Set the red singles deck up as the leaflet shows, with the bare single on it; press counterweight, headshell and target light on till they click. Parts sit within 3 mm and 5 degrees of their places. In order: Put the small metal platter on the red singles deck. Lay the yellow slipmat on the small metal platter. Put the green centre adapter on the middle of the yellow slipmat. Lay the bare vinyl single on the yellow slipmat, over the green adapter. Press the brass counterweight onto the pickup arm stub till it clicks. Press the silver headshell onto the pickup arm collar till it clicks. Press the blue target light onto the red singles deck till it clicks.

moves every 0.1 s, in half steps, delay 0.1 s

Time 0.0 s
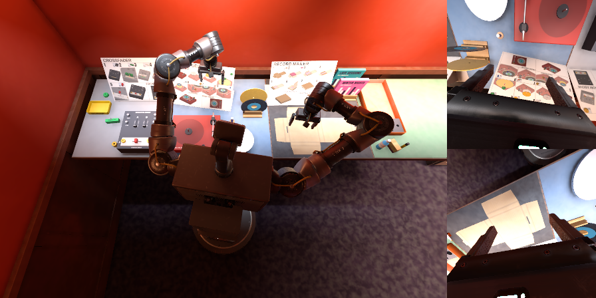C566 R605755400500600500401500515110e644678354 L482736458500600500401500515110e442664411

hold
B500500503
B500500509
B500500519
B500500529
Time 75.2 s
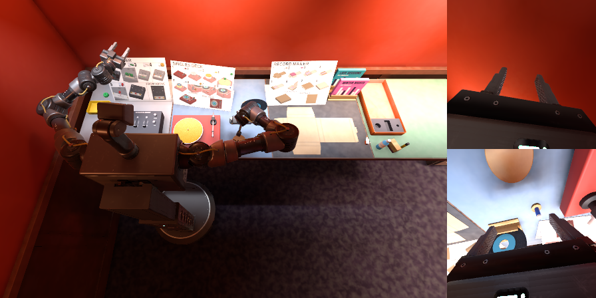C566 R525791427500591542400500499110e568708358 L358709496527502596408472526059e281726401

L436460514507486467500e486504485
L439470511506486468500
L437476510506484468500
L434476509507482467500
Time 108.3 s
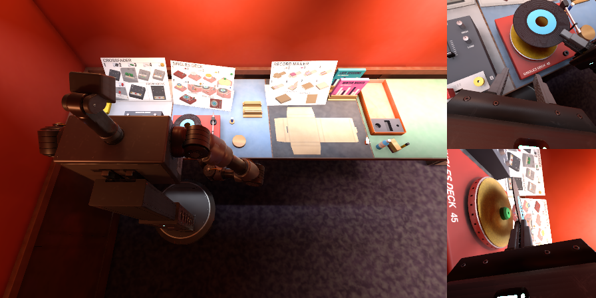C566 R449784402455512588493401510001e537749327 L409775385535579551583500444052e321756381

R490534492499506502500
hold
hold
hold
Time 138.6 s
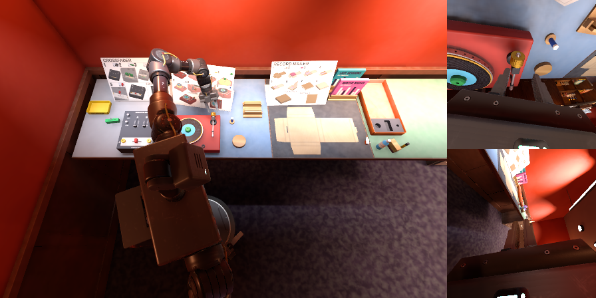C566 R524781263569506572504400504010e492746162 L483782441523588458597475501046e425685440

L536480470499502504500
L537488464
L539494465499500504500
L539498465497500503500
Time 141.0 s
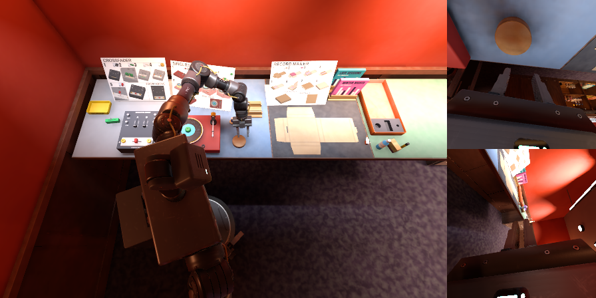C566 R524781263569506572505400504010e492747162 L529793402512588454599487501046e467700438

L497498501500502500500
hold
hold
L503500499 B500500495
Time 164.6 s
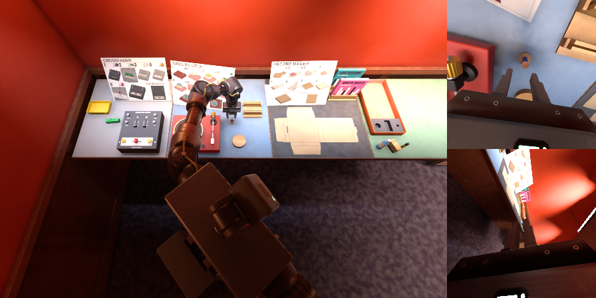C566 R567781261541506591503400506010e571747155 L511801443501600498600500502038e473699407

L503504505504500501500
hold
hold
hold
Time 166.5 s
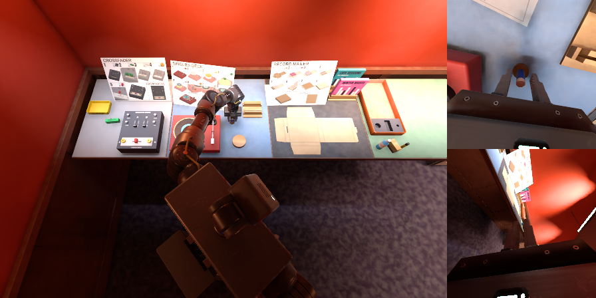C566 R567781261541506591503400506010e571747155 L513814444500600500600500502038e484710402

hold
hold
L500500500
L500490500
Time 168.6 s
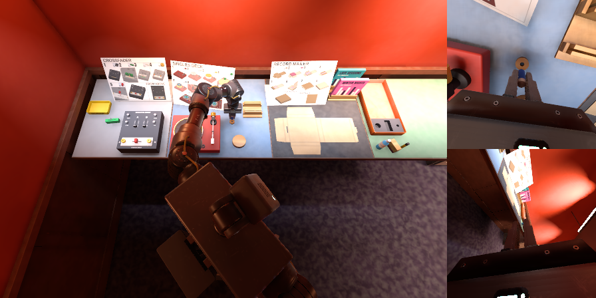C566 R567781261541506591503400506010e571747155 L512804443500600500600500501015e476702406

L463448454
L466452457
L468458457
L469462460
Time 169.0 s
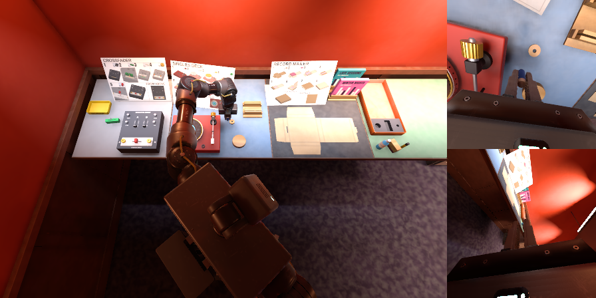C566 R566781261541506591503400505010e571747155 L504793433500600501600500501015e460693408

L466468463
L465470465
L466470463
L467472461
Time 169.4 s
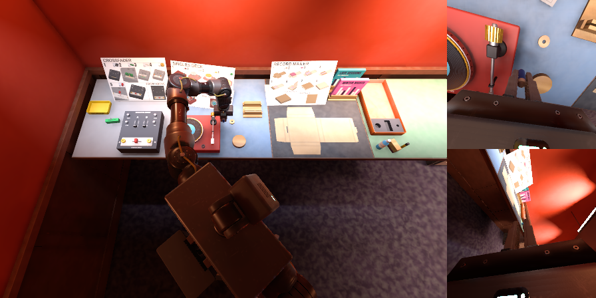C566 R567781261541506591503400506010e571747155 L497786426500600500600500502015e449689407

L465474461
L465474459
L464474456
L464478456
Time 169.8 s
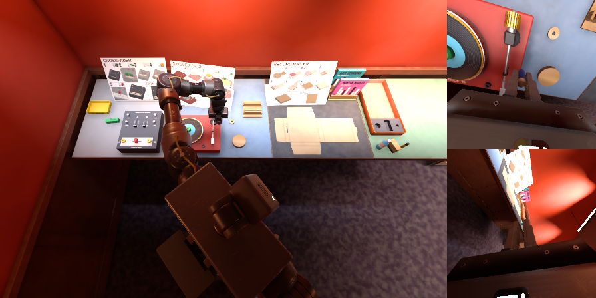C566 R567781261541506591503400506010e571747155 L490781418500600500600500502015e439686405

L465484459
L465488461
L467492461
L467496459
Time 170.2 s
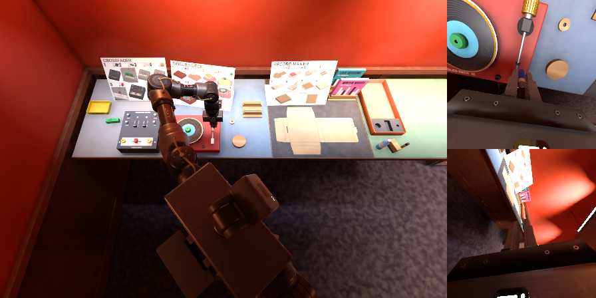C566 R567781261541506591503400506010e571747155 L483778410500600500600500502015e430685402

L466500457
L465504459
L467510461
L469516462
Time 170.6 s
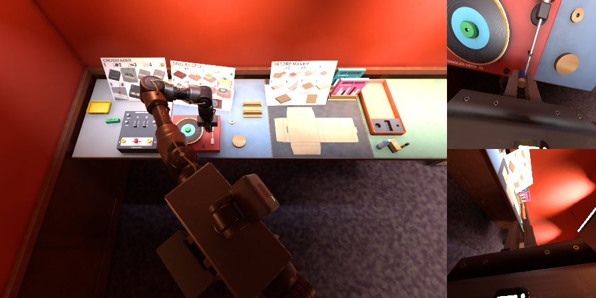C566 R567781261541506591503400506010e571747155 L477778403500600500600500502015e422684399

L470522463
L474526464
L475530466
L477536467
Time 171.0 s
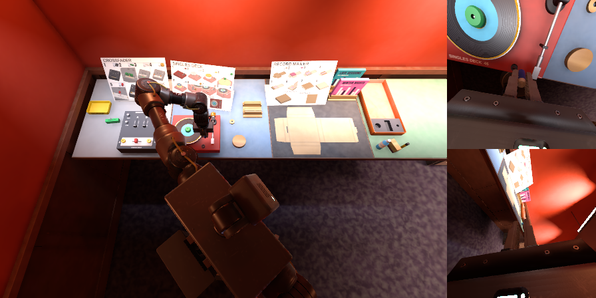C566 R567781261541506591503400506010e571747155 L471782396500600500600500502015e418685396

L479540468
L485546476
L491546484
L496532492
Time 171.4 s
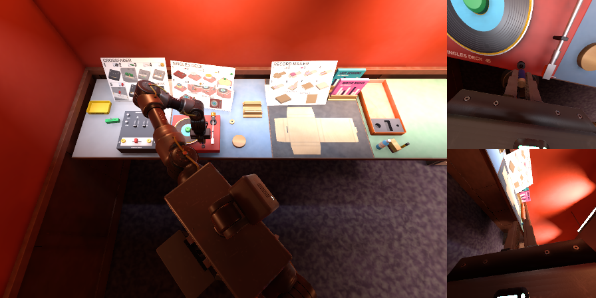C566 R567781261541506591503400506010e571747155 L467791390500600500600500502015e416687396

hold
hold
hold
L499510502
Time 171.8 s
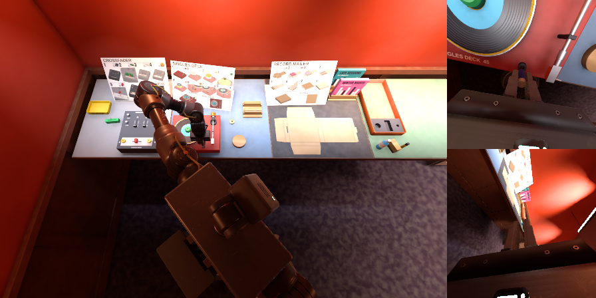C566 R567781261541506591503400506010e571747155 L466794389500600500600500502015e417688396

L501520504e513504506
L503522505e513506506
L503514503e509502505
L502508501
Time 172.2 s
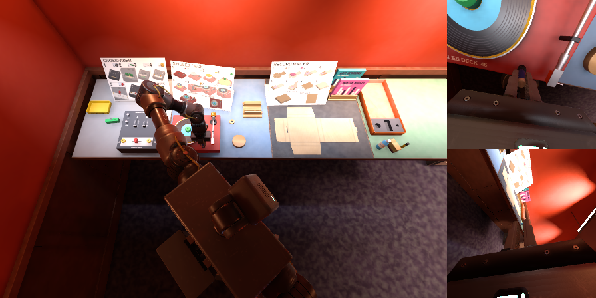C566 R567781261541506591503400506010e571747155 L467797390500600500600500502015e419689397

L499504504
L501504503
L503504499
L498504499
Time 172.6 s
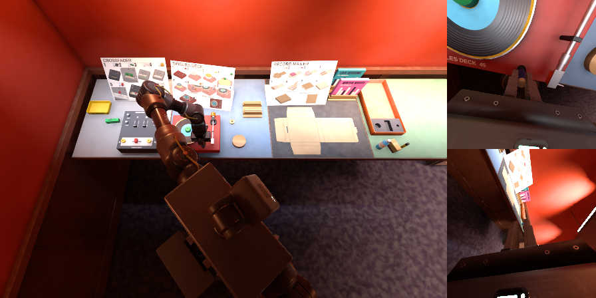C566 R567781261541506591503400505010e571747155 L467798390500600500600500502015e420689397

L496502499
L496502501
L497504501
L499510502
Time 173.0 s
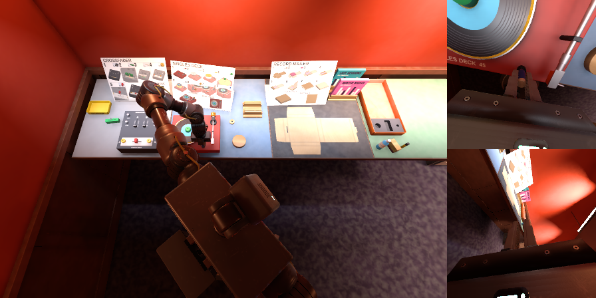C566 R567781261541506591503400505010e571747155 L467798390500600500600500501015e419689397

L499516502
L500518500
L500518500
L500516500
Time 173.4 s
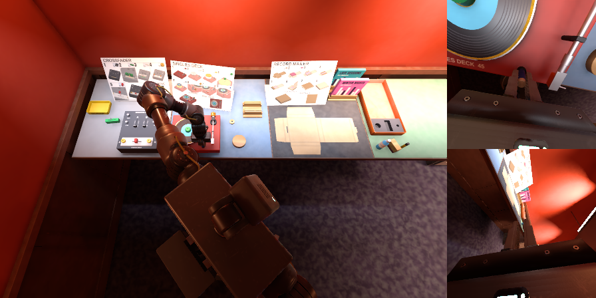C566 R567781261541506591503400505010e571747155 L467799389500600500600500501015e420690397

L499520502
hold
hold
L497518501
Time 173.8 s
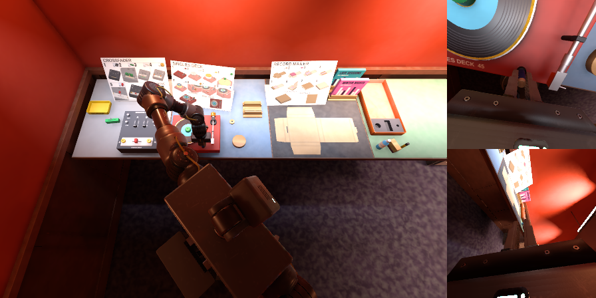C566 R567781260541506591503400505010e571747155 L467800389500600501600500502015e420690397

L497514501
L497510501
L499508502500500500500
hold
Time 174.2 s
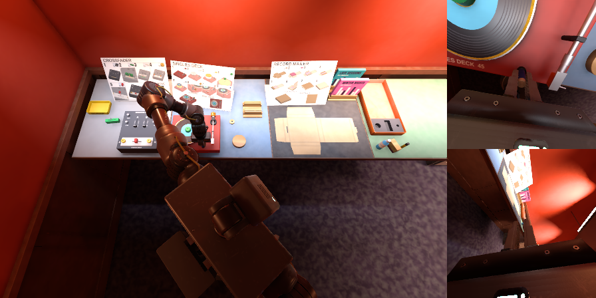C566 R567781261541506591503400505010e571747155 L467800389500600500600500501015e420690397

hold
R499500502500500500524 L499508502500500500515
hold
hold
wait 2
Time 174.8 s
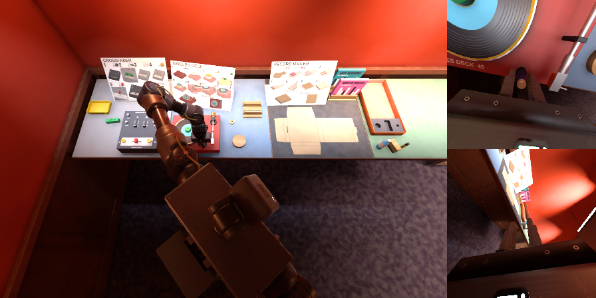C566 R567781261541506591503400505030e571747155 L467800390500600500600500501030e420690397

R501500498
R501500498500500500526 L501494498
L501474498
R500500500500500500537 L502450501
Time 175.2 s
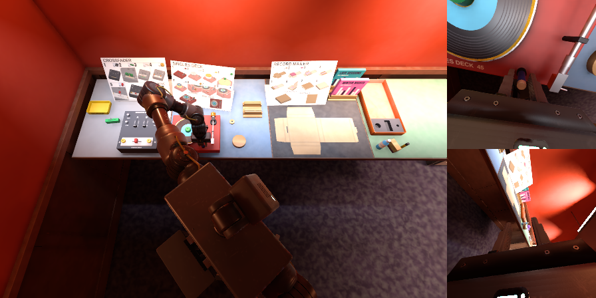C566 R567781261541506591503400505041e571747155 L467800390500600500600500501030e420690397

L506434502
R500500500500500500536 L512432502500500500506
L522442503
L532454506499500502531
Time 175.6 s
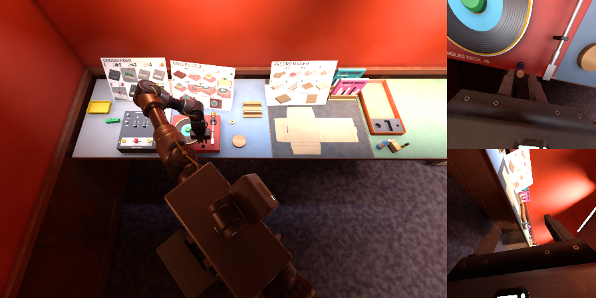C566 R567781261541506591503400505099e571747155 L468789390500600501600500502030e417686396

L541458510
L545456511500500500537
L543458510
L540460507500500500535
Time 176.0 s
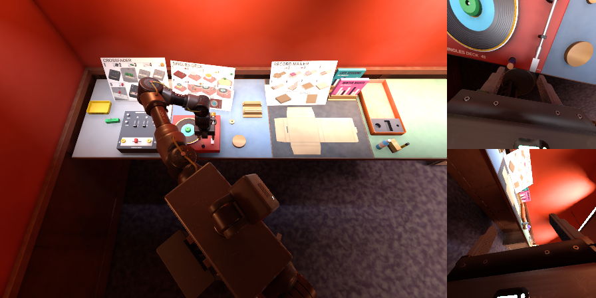C566 R567781261541506591503400506110e571747155 L475780391500600501600500502075e421685398

L538462506
L534466505
L524478504
hold
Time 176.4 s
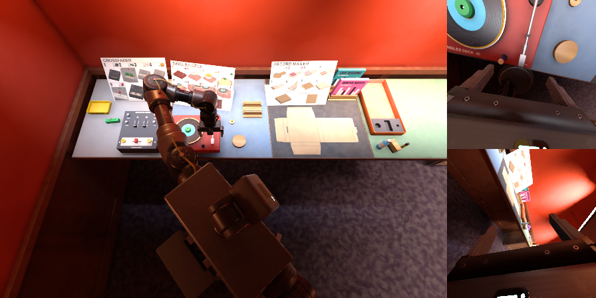C566 R567781261541506591503400505110e571747155 L482773393500600501600500502110e426683401

L500500500
hold
hold
hold
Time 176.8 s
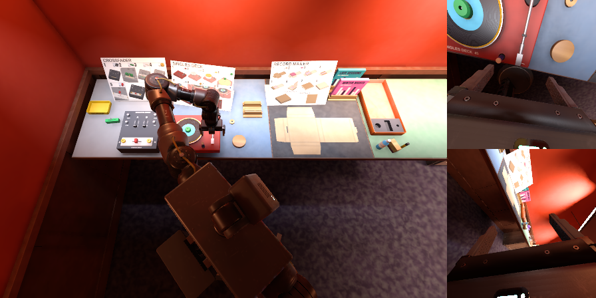C566 R567781261541506591503400505110e571747155 L484771393500600501600500502110e428683402

R501500498
L502500501
hold
R501500498
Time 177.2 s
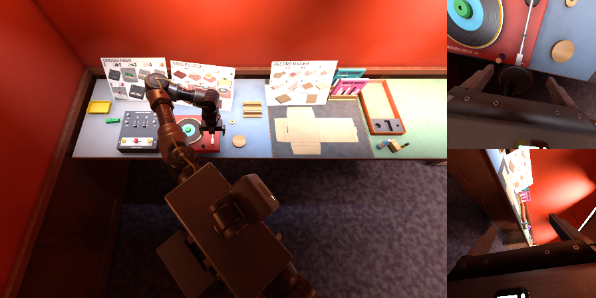C566 R567781261541506591503400506110e571747155 L484771393500600501600500502110e428683402

hold
hold
hold
hold
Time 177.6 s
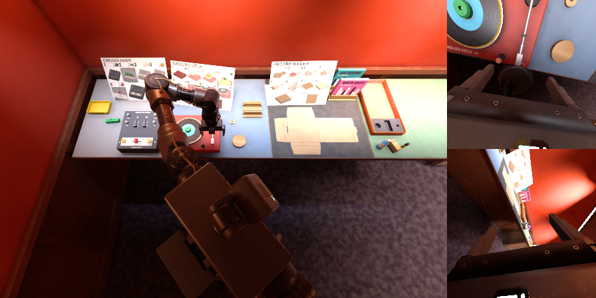C566 R567781261541506591503400505110e571746155 L484771393500600501600500502110e428683402

hold
hold
hold
hold
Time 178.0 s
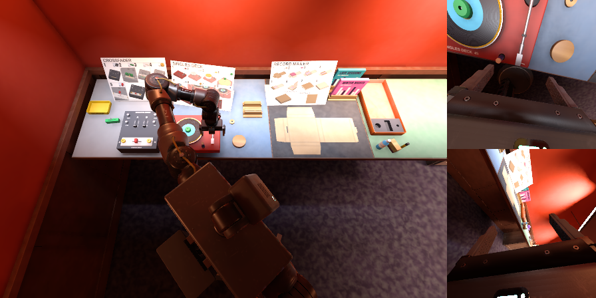C566 R567781261541506591503400505110e571746155 L484771393500600501600500502110e428683402

done
